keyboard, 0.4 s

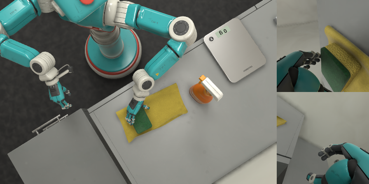R -249 911 44, 29 92 -27, 9 -30 -95, 32, tips 10 10 82, 16 52 82, 4 52 83, -7 27 43, -14 26 39. L 0 963 -9, 38 75 -54, 82 0 57, 63, tips 9 12 79, 14 -73 80, 2 -72 81, -8 -73 78, -18 -69 67. Camera 1008, 0 100 8, 100 0 0

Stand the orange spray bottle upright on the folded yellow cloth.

R> x1 L> d37 r81 w12 k1 q2 l1 x4 thumb 0 -2 1 index 0 3 -1 middle 0 2 0 ring 0 3 0 little 0 1 1
